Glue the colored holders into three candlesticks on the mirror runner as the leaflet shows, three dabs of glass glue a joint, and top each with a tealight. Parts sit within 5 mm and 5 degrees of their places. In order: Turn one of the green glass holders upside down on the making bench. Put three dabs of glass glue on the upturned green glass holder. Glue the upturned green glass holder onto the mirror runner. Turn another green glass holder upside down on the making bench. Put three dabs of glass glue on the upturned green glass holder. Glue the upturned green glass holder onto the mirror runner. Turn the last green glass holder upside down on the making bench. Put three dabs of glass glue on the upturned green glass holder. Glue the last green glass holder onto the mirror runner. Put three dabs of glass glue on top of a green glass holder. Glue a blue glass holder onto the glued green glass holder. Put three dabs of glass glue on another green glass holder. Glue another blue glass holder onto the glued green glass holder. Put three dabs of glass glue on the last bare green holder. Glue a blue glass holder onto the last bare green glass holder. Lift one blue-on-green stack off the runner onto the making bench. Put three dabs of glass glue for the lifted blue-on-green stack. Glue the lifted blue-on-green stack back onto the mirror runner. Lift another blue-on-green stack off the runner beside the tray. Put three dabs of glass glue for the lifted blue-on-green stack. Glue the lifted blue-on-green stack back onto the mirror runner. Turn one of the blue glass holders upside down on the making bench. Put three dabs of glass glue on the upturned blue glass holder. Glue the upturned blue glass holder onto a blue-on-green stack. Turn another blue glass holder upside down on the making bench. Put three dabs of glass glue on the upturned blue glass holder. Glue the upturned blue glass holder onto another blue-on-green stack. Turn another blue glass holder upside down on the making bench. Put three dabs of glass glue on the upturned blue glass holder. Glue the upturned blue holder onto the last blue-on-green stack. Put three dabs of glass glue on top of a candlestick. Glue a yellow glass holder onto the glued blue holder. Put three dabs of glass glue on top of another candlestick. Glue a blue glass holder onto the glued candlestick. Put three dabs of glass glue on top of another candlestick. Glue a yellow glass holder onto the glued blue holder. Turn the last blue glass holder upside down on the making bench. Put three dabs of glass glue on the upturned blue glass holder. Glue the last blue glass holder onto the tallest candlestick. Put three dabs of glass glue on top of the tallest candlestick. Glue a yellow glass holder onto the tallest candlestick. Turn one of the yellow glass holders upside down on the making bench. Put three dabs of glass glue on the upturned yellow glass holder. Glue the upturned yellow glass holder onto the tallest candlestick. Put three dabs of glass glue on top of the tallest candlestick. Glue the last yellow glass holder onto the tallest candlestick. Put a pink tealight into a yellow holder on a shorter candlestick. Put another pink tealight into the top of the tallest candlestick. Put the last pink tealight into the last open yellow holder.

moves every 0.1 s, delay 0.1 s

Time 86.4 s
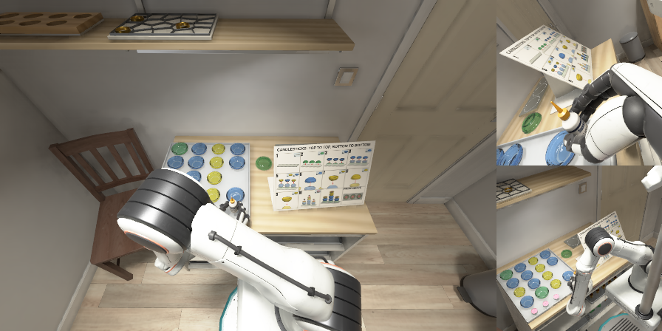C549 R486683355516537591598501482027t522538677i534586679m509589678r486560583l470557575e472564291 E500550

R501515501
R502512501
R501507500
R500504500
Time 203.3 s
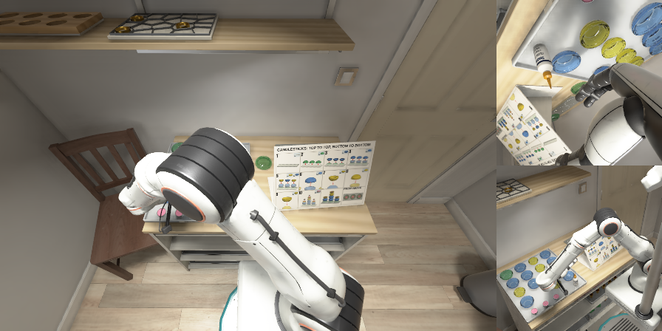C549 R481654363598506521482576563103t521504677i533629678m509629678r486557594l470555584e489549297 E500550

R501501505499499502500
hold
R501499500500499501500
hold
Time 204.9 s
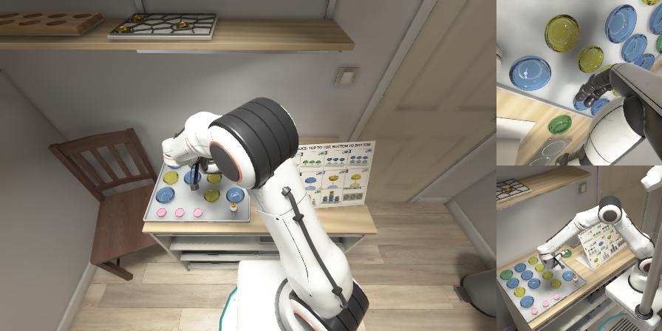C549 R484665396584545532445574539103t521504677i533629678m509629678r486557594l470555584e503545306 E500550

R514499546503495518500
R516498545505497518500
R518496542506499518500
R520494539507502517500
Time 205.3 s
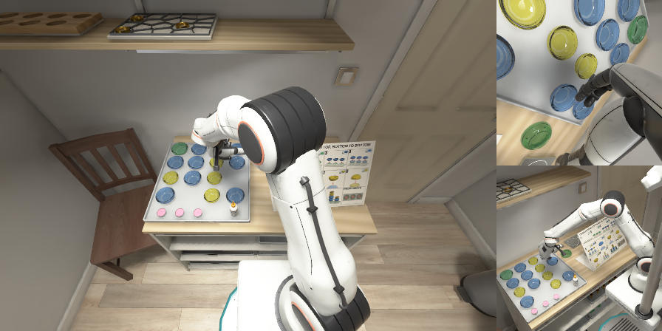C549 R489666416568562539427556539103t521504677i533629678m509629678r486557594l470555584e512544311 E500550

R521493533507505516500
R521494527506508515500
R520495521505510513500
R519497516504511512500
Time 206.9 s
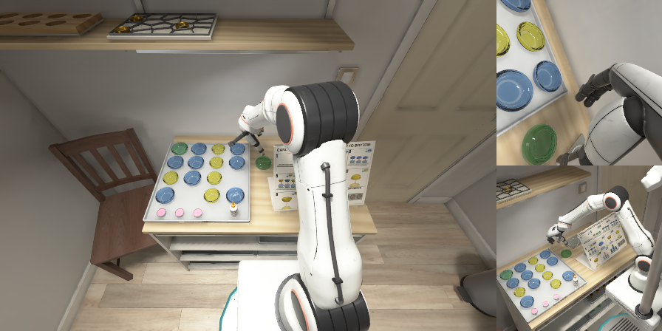C549 R511671433536593508462507592103t521504676i533629678m509629678r486557594l470555584e526545319 E500550

R507504497500516506500
R507504496500516506500
R506504496500516506500
R506504496500516506500
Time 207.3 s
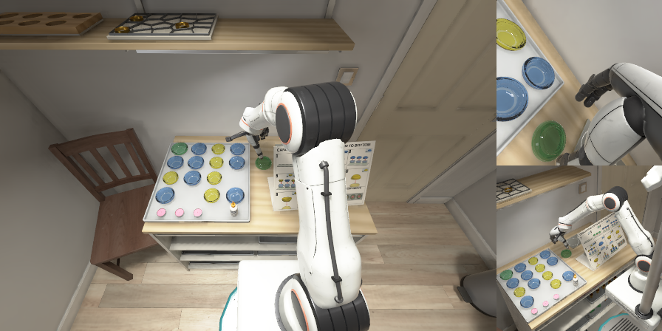C549 R514673432527596499486504599103t521504676i533629678m509629678r486557594l470555584e526546320 E500550

R507504496500516505500
R508504497501516505500
R507503498502516505500
R507502498503516504500
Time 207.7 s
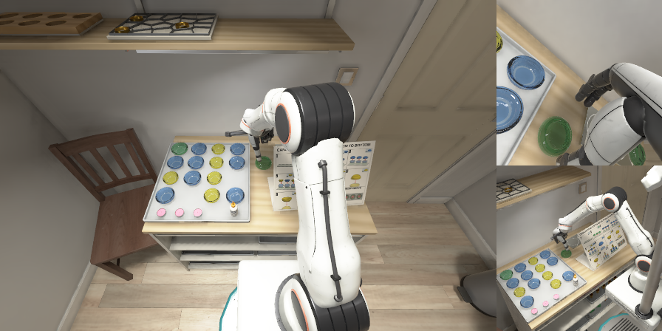C549 R516676430517598495511503599103t521504676i533629678m509629678r486557594l470555584e526547321 E500550

R508502498503517504500
R508502498503516504500
R508501499503516504500
R507501499503516503500
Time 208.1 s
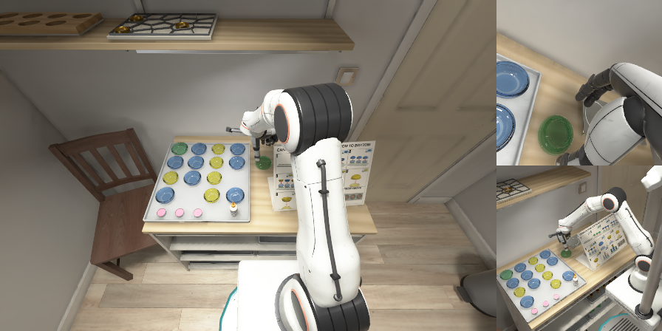C549 R519677430509600496536501593103t521504676i533629678m509629678r486557594l470555584e526547322 E500550

R507502499503517503500
R507504498503516503500
R507506498503513503500
R505509498502510502500
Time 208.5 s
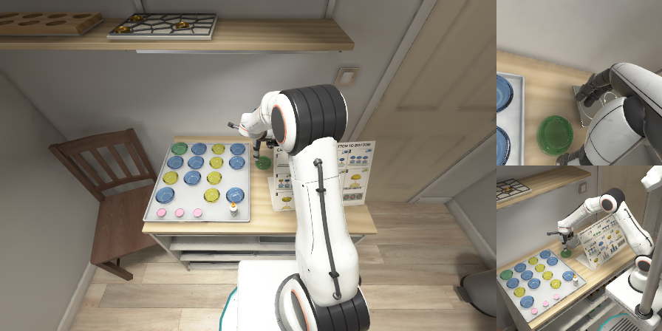C549 R521679430502600499558499582103t521504676i533629678m509629678r486557594l470555584e525548323 E500550

R503514498501506501500
R502517498501503500500
R501517498
R500515499
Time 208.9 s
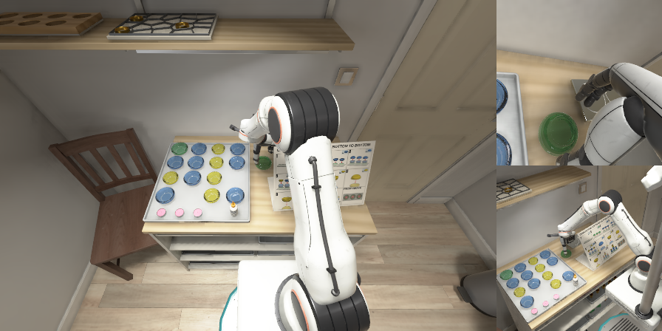C549 R522685430501600501564499577103t521504677i533629678m509629678r486557594l470555584e524551326 E500550

R500510499
R500506499
hold
hold
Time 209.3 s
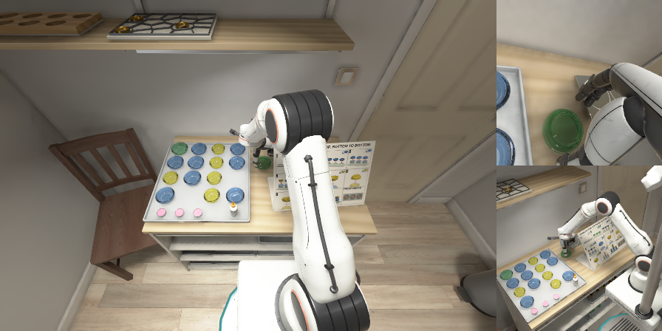C549 R522690429501600501564499577103t521504676i533629678m509629678r486557594l470555584e523554329 E500550

hold
hold
R501502500500500501500
R501506500
R502510500
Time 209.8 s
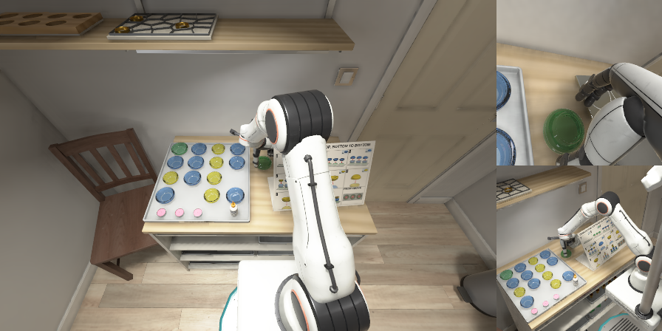C549 R522691430500600501564499577103t521504676i533629678m509629678r486557594l470555584e523554329 E500550

R502511500
R502511500
R501510500
R501508499
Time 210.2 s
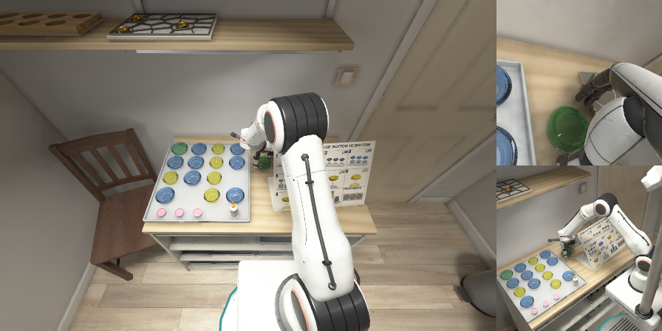C549 R522696430500600501564499577103t521504677i533629678m509629678r486557594l470555584e523557332 E500550

R501506499
R501503499
R501502499
hold
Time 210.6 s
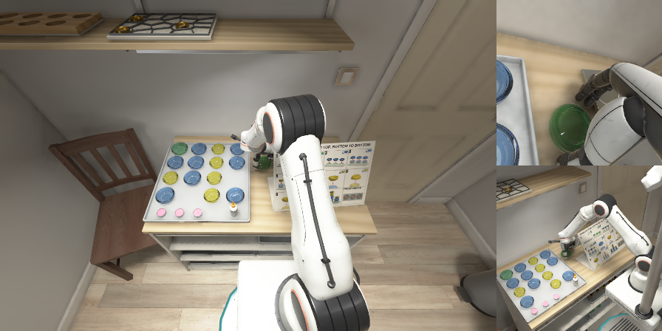C549 R522698430500600501564499577103t521504677i533629678m509629678r486557594l470555584e522559333 E500550

hold
R500499499
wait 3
R502499499
R503499498
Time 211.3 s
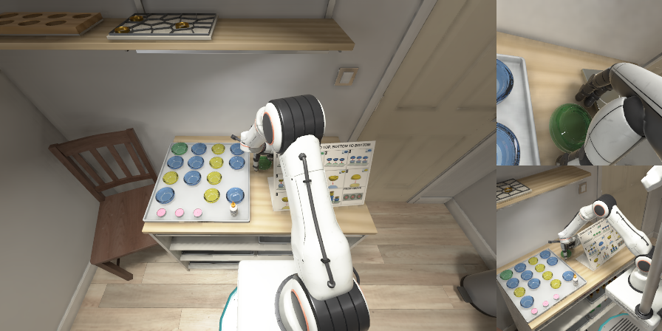C549 R522699430500600501564499577103t521504677i533629678m509629678r486557594l470555584e522559333 E500550

hold
R501499499
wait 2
Rt500504500i500499500m500497500
Rt500506500i500497500m500495500
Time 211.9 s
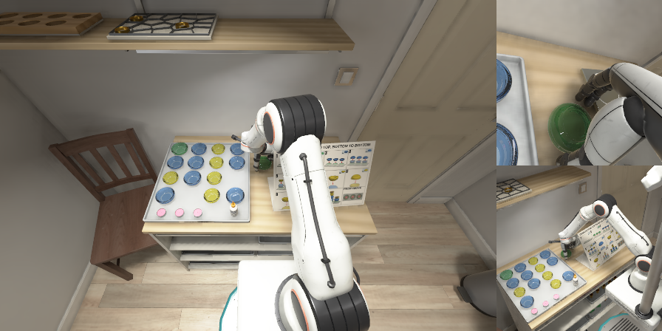C549 R522699430500600501564499577103t521504676i533629678m509629678r486557594l470555584e523559333 E500550

Rt500506500
Rt500505500i501497500m500495500
Rt500505500i501497500m500495500
Ri500497500m500495500
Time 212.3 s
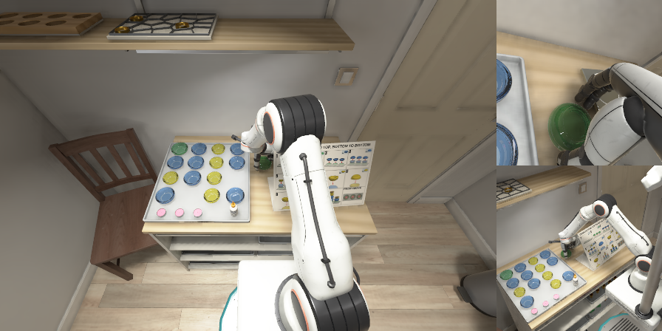C549 R522699430500600501564499577092t521511676i534625678m509623678r486557594l470555584e523559333 E500550

Rt500499500i500496499m500495499
Rm500495499
Ri500495500m500495500
Ri500494500m500501500
Ri500494500m500502500
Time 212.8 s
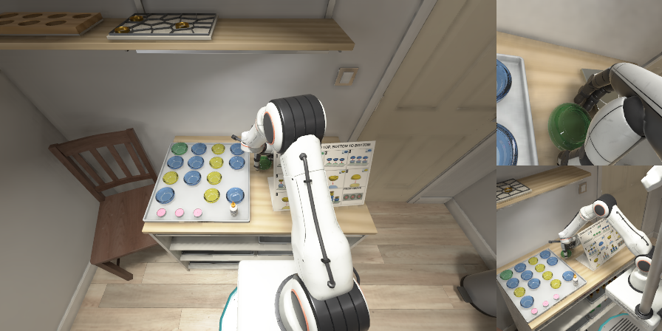C549 R522699430500600501564499577086t521510676i534619678m509616678r486557594l470555584e523559333 E500550

Ri500499500
Rt500506500i500498500m500496500r500500499
Rt501511500i499496500m500493499r500500496l501501497
Rt501514500i499494500m500492499l501501496
Rr500500496
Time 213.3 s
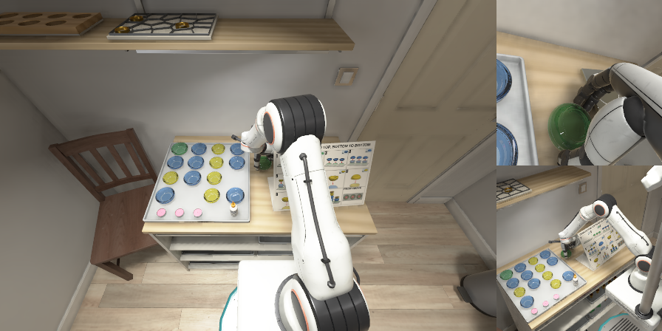C549 R522699430500600501564499577083t521512676i534617678m509616678r486557592l470555584e523559333 E500550

Rt501514500i500492500r500500496l501501496
Rm500493499r500500496
R501498499r500501496l501501497
R500497499r500501496l500501497
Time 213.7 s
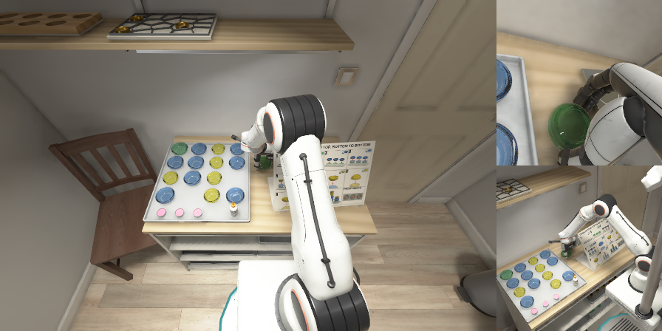C549 R522699430500600501564499577082t521512677i534616678m509615678r486557587l470557578e523559333 E500550

R500494499
R501490499r499501496l500501497
R502485500
R504483502r499501497l500501498
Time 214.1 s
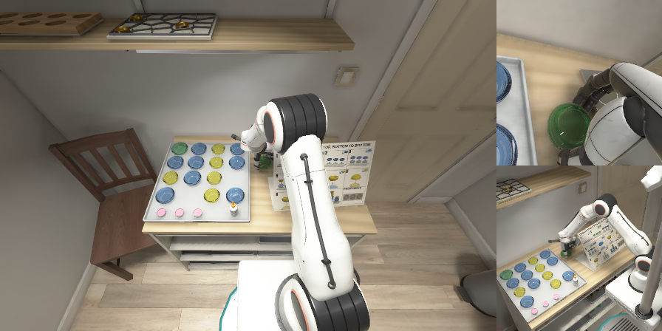C549 R522697430500600501564499577082t521512677i534616678m509615678r486558583l470558575e523557332 E500550

R512484506500501500500
R520487511r500502499l500501499
R527492515500501501500
R532494517500502501500
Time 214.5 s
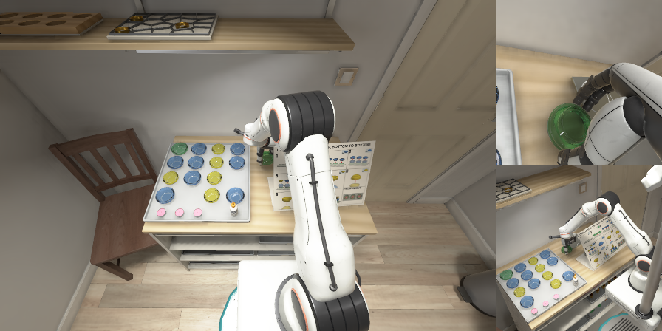C549 R527691433501600501565499576081t521512677i534616678m509615678r486559580l469559573e526555331 E500550

R534493518500502500500r499502499
R534492519
R534493519501501500500
R534495518501502500500
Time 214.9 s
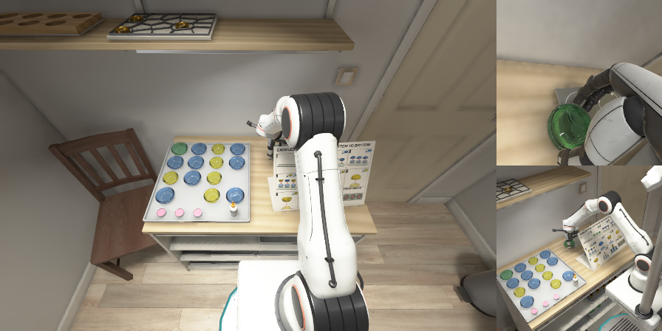C549 R541688441500600500566500575081t521512677i534616678m509615678r485561579l469560573e532558334 E500550

R535496514
R536497509501502499500
R536497506
R538497505501502500500
